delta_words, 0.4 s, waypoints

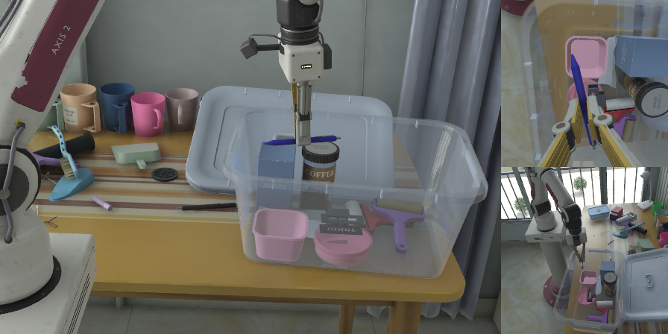R 115 517 1139, 10 99 5, -14 -4 99, 9. Camera 779, 2 46 89, 100 -4 0

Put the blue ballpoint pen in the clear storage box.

R right 98 down 5 near 11 tipaway 3 cw 14 tipright 4 close 9
